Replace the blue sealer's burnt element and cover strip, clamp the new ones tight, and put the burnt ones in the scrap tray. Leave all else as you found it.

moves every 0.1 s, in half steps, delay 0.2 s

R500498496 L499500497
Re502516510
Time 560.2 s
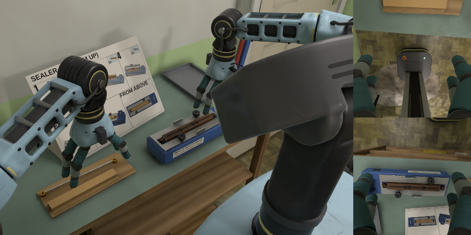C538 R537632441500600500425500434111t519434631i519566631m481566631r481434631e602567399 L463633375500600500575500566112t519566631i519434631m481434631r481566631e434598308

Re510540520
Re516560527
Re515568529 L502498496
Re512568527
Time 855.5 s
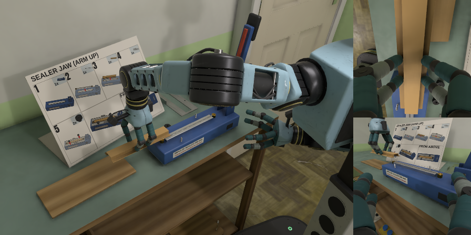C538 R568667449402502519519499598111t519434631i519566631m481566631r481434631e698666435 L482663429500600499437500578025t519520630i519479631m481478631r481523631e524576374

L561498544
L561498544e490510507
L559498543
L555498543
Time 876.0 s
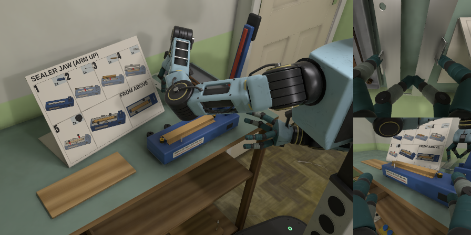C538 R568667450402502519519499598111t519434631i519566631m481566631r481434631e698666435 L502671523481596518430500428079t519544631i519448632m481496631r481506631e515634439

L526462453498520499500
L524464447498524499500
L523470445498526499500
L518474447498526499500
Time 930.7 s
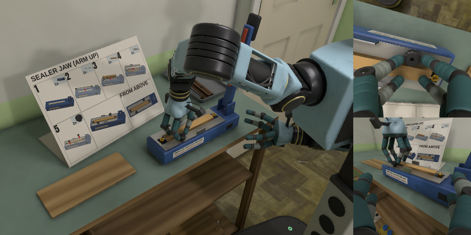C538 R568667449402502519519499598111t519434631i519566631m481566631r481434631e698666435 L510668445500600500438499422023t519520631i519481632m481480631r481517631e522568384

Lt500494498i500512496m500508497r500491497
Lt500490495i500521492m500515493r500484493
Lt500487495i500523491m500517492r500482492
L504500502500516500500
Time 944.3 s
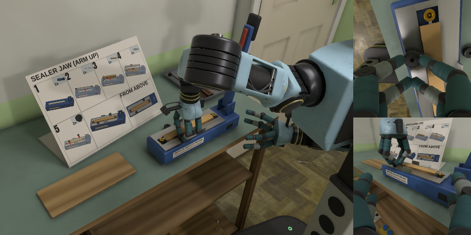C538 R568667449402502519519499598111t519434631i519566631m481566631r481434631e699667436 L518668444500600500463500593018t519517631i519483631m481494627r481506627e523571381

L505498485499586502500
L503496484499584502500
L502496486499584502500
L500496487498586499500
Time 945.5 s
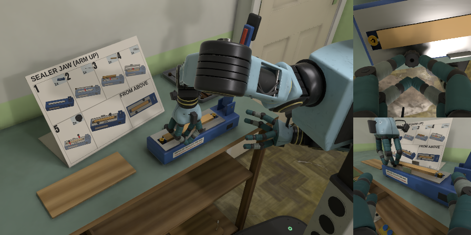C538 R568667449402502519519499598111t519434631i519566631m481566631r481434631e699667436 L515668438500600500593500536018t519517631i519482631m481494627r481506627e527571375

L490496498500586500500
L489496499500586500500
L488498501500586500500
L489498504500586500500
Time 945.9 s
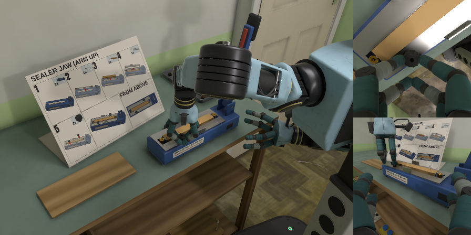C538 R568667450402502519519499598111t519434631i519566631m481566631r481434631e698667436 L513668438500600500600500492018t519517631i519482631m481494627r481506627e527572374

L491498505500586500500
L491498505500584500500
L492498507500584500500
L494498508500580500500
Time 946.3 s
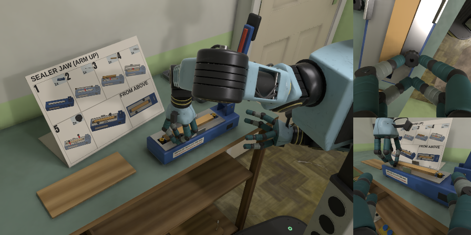C538 R568667449402502519519499598111t519434631i519566631m481566631r481434631e699667436 L511668438500600500584500445018t519516631i519482631m481494627r481506627e525574374

L497498507500558500500t500485494i501525488
L498498504500532500500i501525488
Li501525488
Li501525488
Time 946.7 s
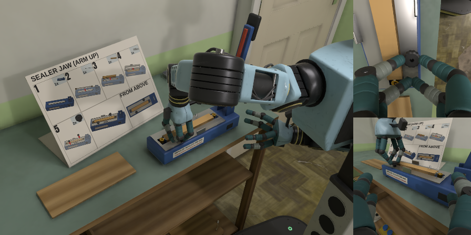C538 R568667449402502519519499598111t519434631i519566631m481566631r481434631e698667436 L510669440500600499554499416018t519517631i519482631m481494627r481506627e524576375

L503498499i501525488
Li501525488
Lt500492498i501513496m500505498r500495498
Lt500501500i500501500m500501500r500501500
Lt500502500i500498500m500498500r500502500
Lt500504500i500496500m500496500r500504500
Lt500507499i500494499m500489501r500510501
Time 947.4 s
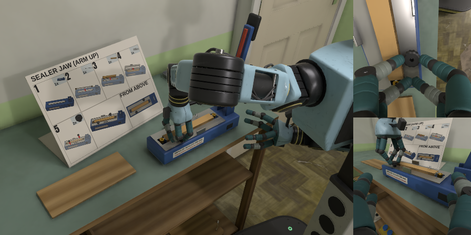C538 R568667449402502519519499598111t519434631i519566631m481566631r481434631e698667436 L510668440500600499552499415021t519518631i519481632m481493627r481507627e524576375

Lt499505500i500494499m500487503r500512503
Li500498499m500488503r500512503
Lm500492503r500509503
L503498499500482500500i500501500m500495501
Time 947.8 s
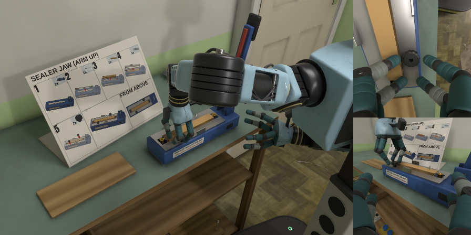C538 R568667449402502519519499598111t519434631i519566631m481566631r481434631e698667436 L510668439500600499552499415033t519524631i519475631m481483629r481516629e524576375

L507498494500448500500m500497501e507498494
L511496490499418502500
L514496489499402502500r500501500
L516498490500396500500m500499500r500501500
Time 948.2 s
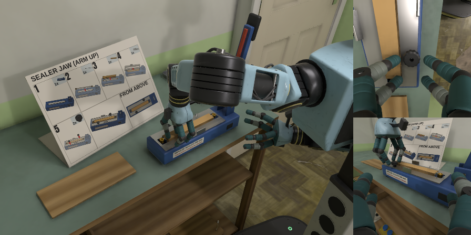C538 R568667449402502519519499598111t519434631i519566631m481566631r481434631e698667436 L510668439500600499565499424032t518524631i519476631m481477631r481523631e524576374

L516500494502394501500
L518500495502394501500
L521498499500394500500
L520498500500394500500e501492503
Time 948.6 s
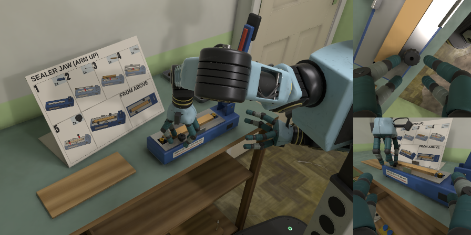C538 R568667449402502519519499598111t519434631i519566631m481566631r481434631e698668436 L513668437500600500597500476032t518524631i519476631m481476631r481524631e526574374

L520498505500396500500
L519500507500396500500
L518502508500394500500
L515504511500394500500
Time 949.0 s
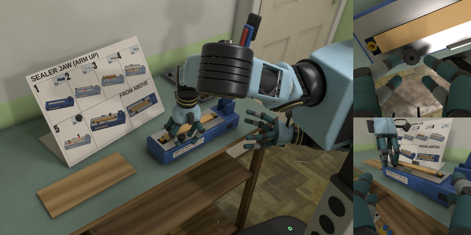C538 R568667449402502519519499598111t519434631i519566631m481566631r481434631e698667436 L516668437500600500593500537032t518524631i519476631m481476631r481524631e527572374

L514504513499394502500
L509502513499414502500
L507502510500446500500
hold
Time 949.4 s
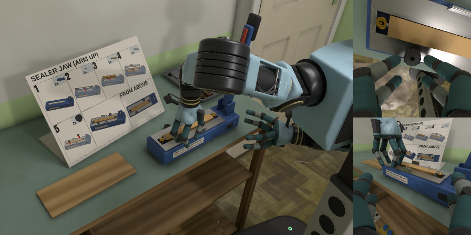C538 R568667449402502519519499598111t519434631i519566631m481566631r481434631e698667436 L518669439500600499554501584032t518524631i519476631m481476631r481524631e526571376

hold
hold
L503498499
hold
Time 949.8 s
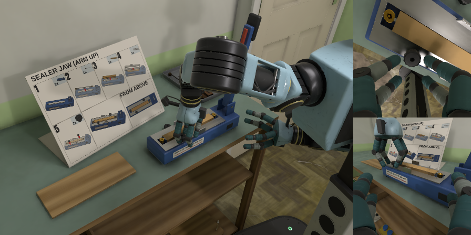C538 R568667449402502519519499598111t519434631i519566631m481566631r481434631e698667436 L518669440500600500540500592032t518524631i519476631m481476631r481524631e525571378

hold
L499498502
hold
hold
hold
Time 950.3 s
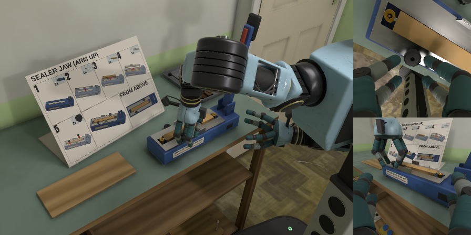C538 R568667449402502519519499598111t519434631i519566631m481566631r481434631e698667436 L518669440500600500540500592032t518524631i519476631m481476631r481524631e525571377

L502500501
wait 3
Lt500496500i500504500m500505500r500495500
hold
Lt500496500i500504500m500505500
Lt500496500i500504500m500505500r500495500
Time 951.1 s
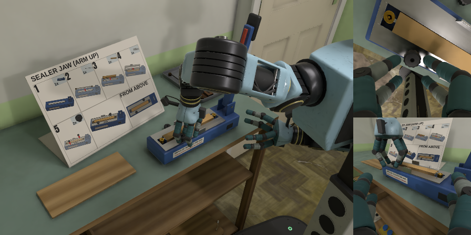C538 R568667449402502519519499598111t519434631i519566631m481566631r481434631e698667436 L518669440500600500540500592029t518522631i519477631m481478631r481522631e524571378

Lt500496500i500504500m500505500r500495500
Lt500501500i500501500m500505500
Lt500501500i500499500m500505500r500495500
Lm500505500r500495500
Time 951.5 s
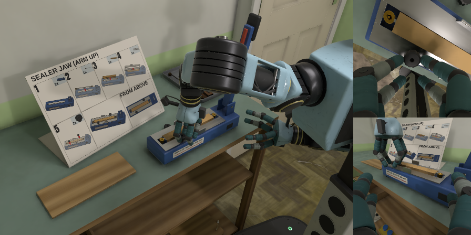C538 R568667449402502519519499598111t519434631i519566631m481566631r481434631e698667436 L518669440500600500540500592023t518519631i519480631m481484631r481516631e524571378

Lm500505500r500495500
Lm500505500r500495500
Lm500505500r500495500
Lm500505500r500495500
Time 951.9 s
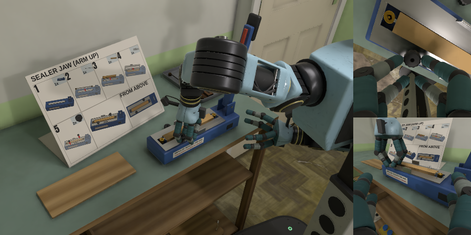C538 R568667449402502519519499598111t519434631i519566631m481566631r481434631e698667436 L518669440500600500540500592025t518520631i519479631m481489631r481511631e525571378

Lm500505500r500495500
Lt500494499i500509498m500507497r500493497
Lt500483494i500524491m500521488r500479488
Lt500475488i500535481m500532476r500468476
Lt500474487i500537478m500534474r500466474
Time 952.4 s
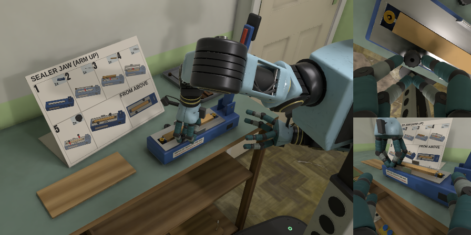C538 R568667449402502519519499598111t519434631i519566631m481566631r481434631e698667436 L518669440500600500540500592024t518520631i519480631m481494631r481507631e525571378

L500498500499504502500
L500498500499508502500
L499498497500514500500
L499498497500516500500
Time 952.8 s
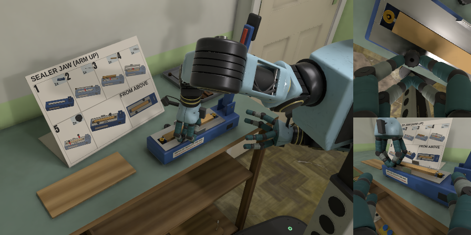C538 R568667449402502519519499598111t519434631i519566631m481566631r481434631e698667436 L518669440500600500541500591019t518517630i519482631m481495630r481505630e524571378

L499498497500518500500
L499498497500518500500
L499498497502518501500
L498498499502518501500
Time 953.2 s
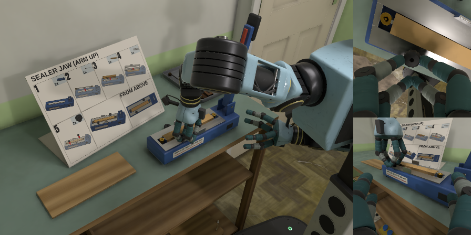C538 R568667449402502519519499598111t519434631i519566631m481566631r481434631e698667436 L518669440500600499548501588019t518517630i519482631m481495630r481505630e525571378

L496498498500518500500
L496498498500518500500
L496498498500518500500
L498498499500518500500
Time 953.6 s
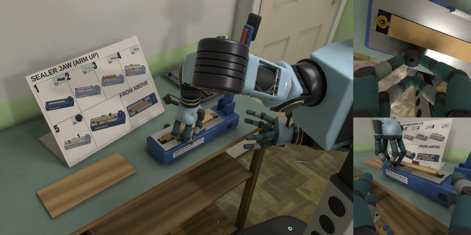C538 R568667449402502519519499598111t519434631i519566631m481566631r481434631e698667436 L518669439500600500557500582019t518517630i519482631m481495630r481505630e525571377

L498500499500518500500
L498500499501518503500
L498498499501518503500
L497498501500518500500
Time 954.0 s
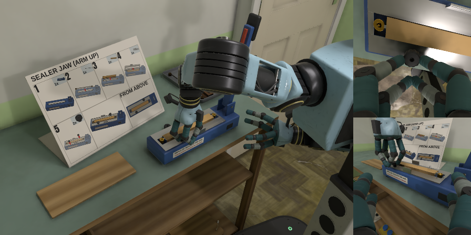C538 R568667449402502519519499598111t519434631i519566631m481566631r481434631e698667436 L518669439501600499565500576018t518517630i519482631m481495630r481505630e525571377

L497498503500518500500
L497498503500518500500
L497498503502518501500
L497498503502518501500
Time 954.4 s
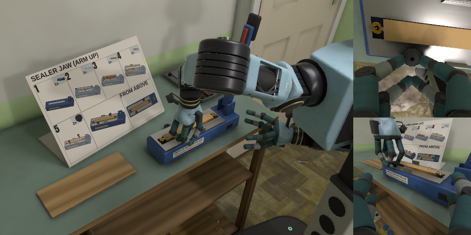C538 R568667449402502519519499598111t519434631i519566631m481566631r481434631e698667436 L517669438500600499573500569018t518517630i519483630m481495630r481505630e525571376

L495498502500518500500
L495498502500518500500
L495498502500520500500
L497498503502520501500
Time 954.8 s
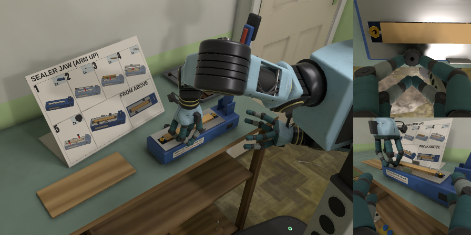C538 R568667449402502519519499598111t519434631i519566631m481566631r481434631e698667436 L517669438500600500579500561018t518517630i519483630m481495630r481505630e526571376

L496498505502518501500
L496498505500518500500
L496498505500518500500
L497498503500518500500
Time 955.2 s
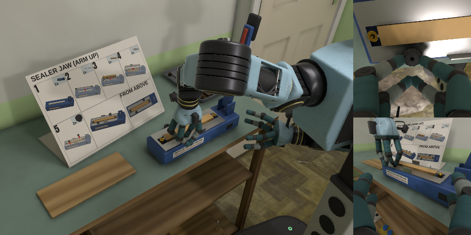C538 R568667449402502519519499598111t519434631i519566631m481566631r481434631e698667436 L516669438500600500586500552018t518517630i519483630m481495630r481505630e526571376

L497498503502518501500
L497498503502518501500
L496498505501518503500
L496498505499518502500
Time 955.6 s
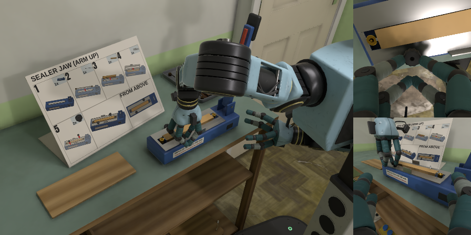C538 R568667449402502519519499598111t519434631i519566631m481566631r481434631e698667436 L516669437501600499590500543017t518517630i519483630m481495630r481505630e526571376

L496498505500520500500
L496498505500520500500
L496498505502518501500
L496498505502518501500
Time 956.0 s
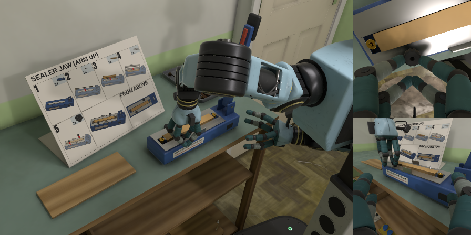C538 R568667449402502519519499598111t519434631i519566631m481566631r481434631e698667436 L515669437500600499595500532017t518517630i519483630m481495630r481505630e526571375

L497498505502518501500
L497498505500518500500
L497498505500518500500
L497496505500518500500
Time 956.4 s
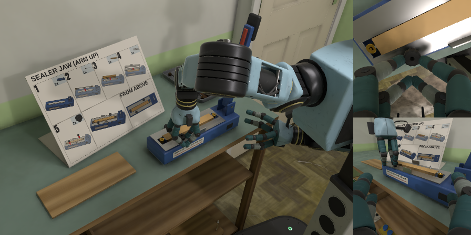C538 R568667449402502519519499598111t519434631i519566631m481566631r481434631e698667436 L515669437500600500597500523017t518517630i519483630m481495630r481505630e526572375

L497496505500516500500
Lt500477489i500536477
hold
L501498507502502501500
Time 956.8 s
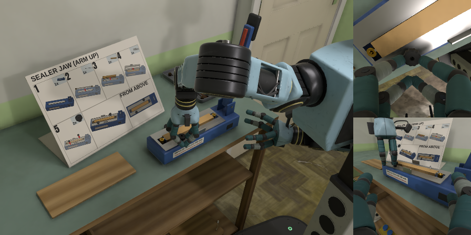C538 R568667449402502519519499598111t519434631i519566631m481566631r481434631e698667436 L514669437500600499599500513017t518517630i519483630m481495630r481505630e526572375

hold
hold
L499496506502506501500
L499496506502510501500
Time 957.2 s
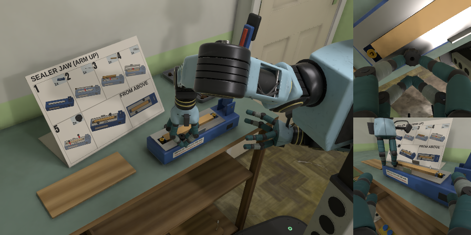C538 R568667449402502519519499598111t519434631i519566631m481566631r481434631e698667436 L514669437500600499599500511017t518517630i519483630m481495630r481505630e526572375

L499496506500514500500
L499498506500516500500
L499498506500516500500
L497498505502516501500
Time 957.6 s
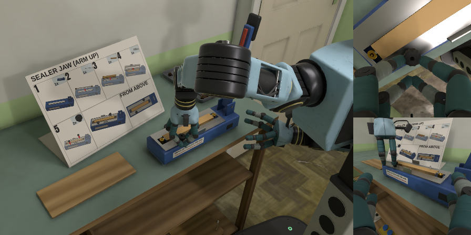C538 R568667449402502519519499598111t519434631i519566631m481566631r481434631e698667436 L514669437500600499600500506017t518517630i519483630m481495630r481505630e526572375

L497498505502516501500
L497498505502516501500
hold
hold
